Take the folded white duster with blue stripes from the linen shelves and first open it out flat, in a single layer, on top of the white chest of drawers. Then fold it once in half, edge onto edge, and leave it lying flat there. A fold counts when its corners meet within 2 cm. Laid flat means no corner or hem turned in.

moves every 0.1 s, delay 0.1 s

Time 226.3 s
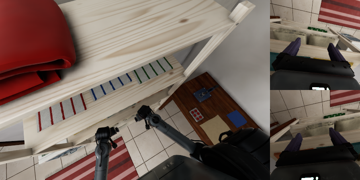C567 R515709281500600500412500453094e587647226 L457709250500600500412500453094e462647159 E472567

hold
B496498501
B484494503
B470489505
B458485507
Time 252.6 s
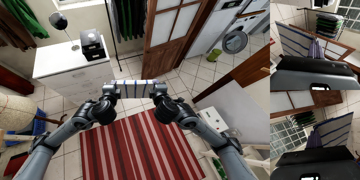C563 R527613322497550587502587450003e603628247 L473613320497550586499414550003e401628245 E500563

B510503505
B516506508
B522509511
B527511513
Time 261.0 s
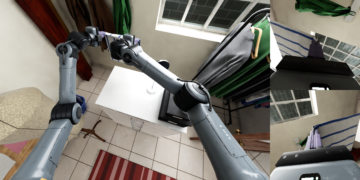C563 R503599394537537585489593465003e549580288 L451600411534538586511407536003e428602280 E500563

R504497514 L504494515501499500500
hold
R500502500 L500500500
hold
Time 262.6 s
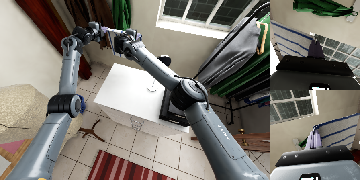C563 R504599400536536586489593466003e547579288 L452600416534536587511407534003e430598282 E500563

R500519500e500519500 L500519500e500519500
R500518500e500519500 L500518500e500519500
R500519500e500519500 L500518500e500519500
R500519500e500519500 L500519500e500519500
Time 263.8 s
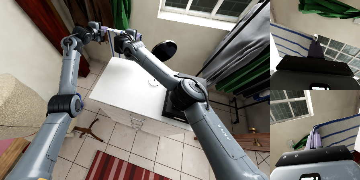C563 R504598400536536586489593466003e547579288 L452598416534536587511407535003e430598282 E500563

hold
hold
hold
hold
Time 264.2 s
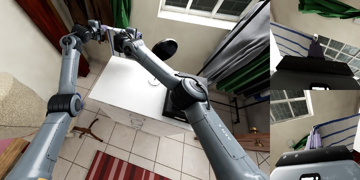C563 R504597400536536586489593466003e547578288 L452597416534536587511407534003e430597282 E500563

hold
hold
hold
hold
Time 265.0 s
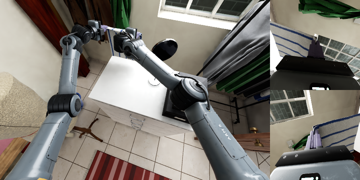C563 R504598400536536586489593466003e547578288 L452597416534536587511407534003e430597282 E500563

hold
hold
hold
hold
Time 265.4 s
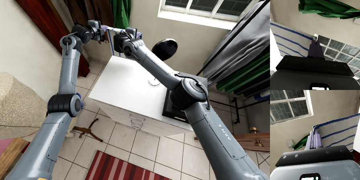C563 R504598400536536586489593466003e547578288 L452597416534536587511407534003e430597282 E500563

hold
hold
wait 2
Re498491501
Re496485502
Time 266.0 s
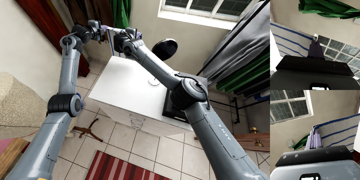C563 R504598400536536586489593466003e547577288 L452597416534536587511407534003e430597282 E500563

Re493484500
Re491485499
Re488483499
Re487484496
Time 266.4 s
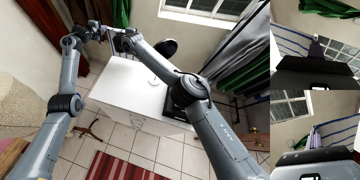C563 R504598400536536586489593466003e544572288 L452597416534536587511407534003e430597282 E500563

Re485485496
Re483486495
Re480487494
Re480490493
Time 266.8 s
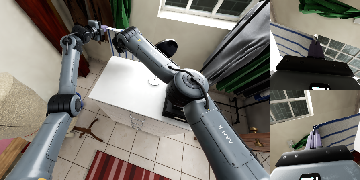C563 R504598400536536586489593466003e536564286 L452598416534536587511407534003e430597282 E500563

Re481493493
Re481495492
R499503497498500500500e486497495 L499503498499500501500
R498510492496499501500e498496500 L497511493496500502500
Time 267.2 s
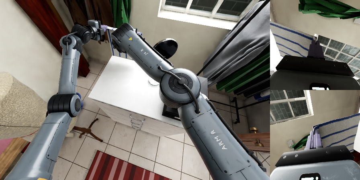C563 R504597400536536586489593466003e530561283 L452597416534536587511407534003e430597282 E500563

R496518487494499502500e509499503 L495519487494499503500
R495526482491499504500e514501505 L494526482491498503500
R494531479489498505500e514501506 L494531479489498504500
R493531478489497505500e515501505 L493532478489499505500
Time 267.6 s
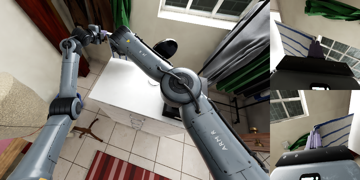C563 R502607393533547582486588455003e534561285 L450607410530547583514412545003e428604279 E500563

R492533476488496506500 L492534476488498506500
R492535474487495508500 L491535474487497507500
R492536472486495510500 L491536472486496508500
R491536471485495510500 L490536471485496508500
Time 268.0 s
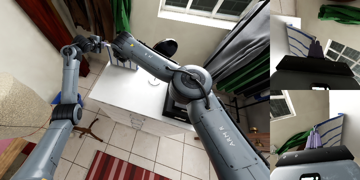C563 R499619384524562575482579441003e541562287 L447620400523562575519421559003e427610276 E500563

R490534470486494511500 L490535470485496508500
R490534469486495511500 L489533469485497509500
R491533467486496511500 L490532468485497510500
R489532466486496512500 L489532467485497510500
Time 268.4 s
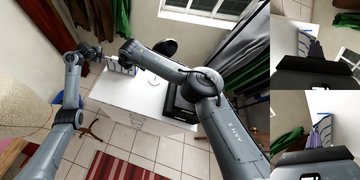C563 R495635370507579561476561425003e552568290 L443635387510579560524439575003e427615272 E500563

R490531467486496512500e521517500 L489531467485497509500
R490529468485496511500e518515499 L489530467485498509500
R490526469485497510500 L489526469484498509500
R492523471484499509500 L490523472483499508500
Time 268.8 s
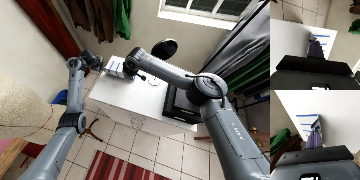C563 R490649354488591541472536411003e562577290 L437650370495592539529464589003e431621268 E500563

R492520473483499508500 L491520474483499507500
R492519474483499508500 L491518474483500507500
R492518473483500508500 L491518473482500507500
R493517474483500507500 L491517474482499507500
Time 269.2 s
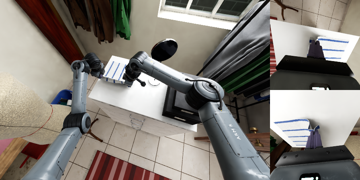C563 R486658342476596517470509405003e562584288 L434659358485598515530490595003e436621269 E500563

R493516476483500506500 L492515476483499507500
R493515477484500505500 L492513477484500506500
R495514482488500504500e492503499 L494513482488500504500
R498513490e497500500 L497513490
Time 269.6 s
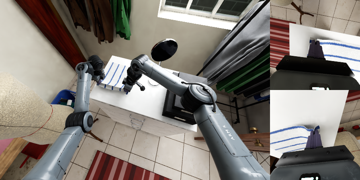C563 R483665331468594494470484406003e559587287 L430665348476597491530516594003e437620270 E500563

R500510497 L498510496
hold
hold
L500500501
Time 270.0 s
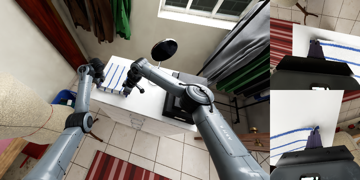C563 R482668329467594492470481406003e559588287 L430669346475596488529519594003e436620269 E500563

hold
hold
hold
R501501501502500499500 L500500501502500500500
R501503501504500499500 L500502501504500499500
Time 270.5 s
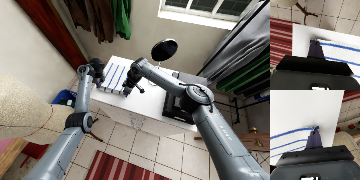C563 R482668329467594492470482406003e559588287 L430669346475596489529518594003e436621269 E500563

R501505501505500498500 L500505500505501498500
R501506501506500498500 L500506500506501498500
R500506501506500498500 L500505501506500498500
R501506501506500498500 L501505501506500498500
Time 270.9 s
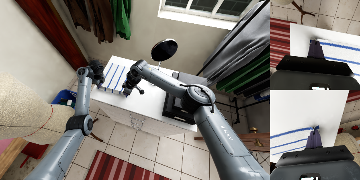C563 R482670330469595500470490405003e561589287 L430671346478597497530510595003e436625265 E500563

R501505501506500498500 L500505501505500498500
R501505501504500499500 L500506500504500499500
R500505501502500499500 L500505501503500499500
R500505501 L499505501
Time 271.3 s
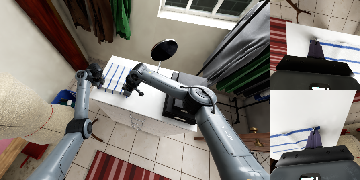C563 R483673330471596506470497405003e562591287 L430673346480598503530503595003e434627262 E500563

R500505500501500500500 L499505500501500500500
R500505500 L500506500
R501506499501500500500 L501506500
R500500499500500500500 L500500499
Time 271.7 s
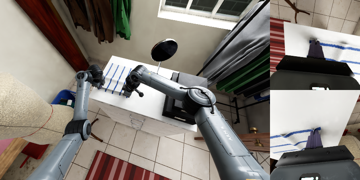C563 R482674330471596507470498405003e562591286 L430675347480598505530501595003e433628262 E500563

R501500499
hold
hold
L500500500
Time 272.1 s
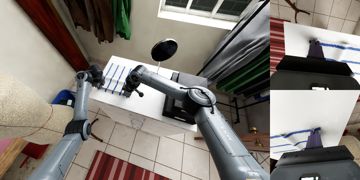C563 R483674330471596507470498405003e562591286 L430675346481598505530502595003e433628262 E500563

hold
hold
R501501499
L500501500
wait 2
R500502498501500499540 L499501498501500500540
R499502497502500499540 L499501497502500499540
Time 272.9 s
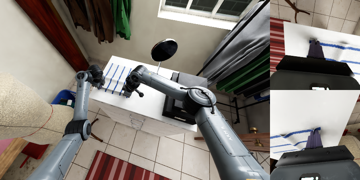C563 R483674330471595507470498405003e563591286 L430675346481598505530502595003e433628262 E500563

R499502494501500499540 L499502495501500500540
R499502493500500500540 L498502494500500500540
R498502492500500500540 L498501492500500500530
R497500491500500500534 L498501491
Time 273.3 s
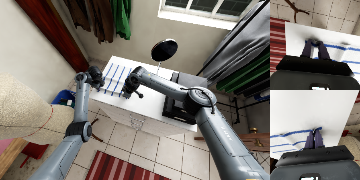C563 R482675328472596509470500405023e564592286 L429675344482598506530500595041e434631259 E500563

R496501491 L497501490
R497501491 L496501490
R497501489 L497501490
R497501489 L497501489
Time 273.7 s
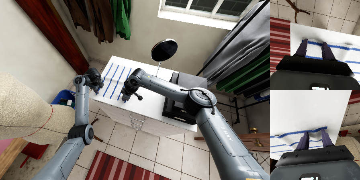C563 R481675324472596509470500405043e565593286 L428675340481598506530500595050e436633255 E500563

R496501490 L497501490
R497500491 L497500491
R498495493502499500500 L498496494501500500500
R500490498504500499500 L500491498503500499503
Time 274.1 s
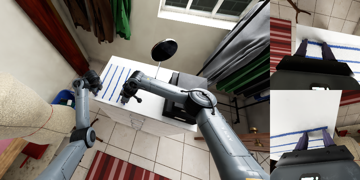C563 R480674320472596509470501405049e566594285 L427675336481598506530499595050e439636252 E500563

R502485508506500498500 L503486508506500498500
R505484518507500498503 L505484518508500498500
R509487529506500498500 L509487529506500498500
R511492537 L512492536503500499500
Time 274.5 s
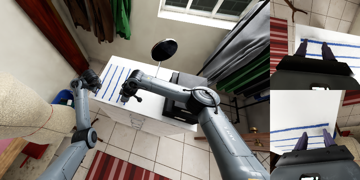C563 R481669323474595517470509405052e566591286 L428669340484598514530491595051e439635253 E500563

R512496541 L513495541
R513499540499500501500 L513499541498500500500
R511502534496500501500 L511503534496500501500
R509503528495500502500 L509504528495500501500
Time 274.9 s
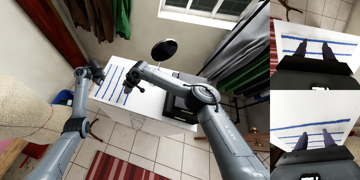C563 R487667342475595518470510405052e561586288 L434668359484598514530491595053e431619270 E500563

R506504520495500502500 L506504521495500501500
R506505515496500501500 L504503515497500501500
R502503508 L503502508499500501500
L501501502
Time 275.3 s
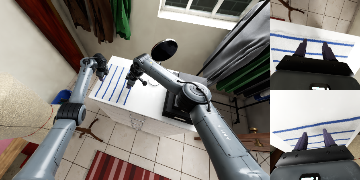C563 R489669351473596511470502405052e552585287 L436669367482598508530498595053e432607278 E500563

hold
hold
R497507501499499501500 L499508499499499500500
R494514502498498501500 L497515499498498500500
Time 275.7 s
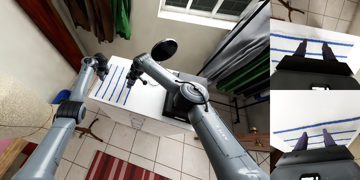C563 R489669351473596511470502405052e552585287 L437669367482598508530498595053e432607278 E500563

R495514501 L498514499498499501500
R498510500 L499509500
L501505500
R500502500
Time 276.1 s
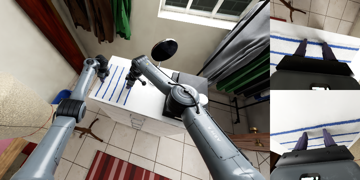C563 R487674351472596509472500404052e545587286 L436675367481598505528500596053e433605279 E500563

hold
L500502499
hold
R500501500
R500502500500500500490 L500503499500499500490
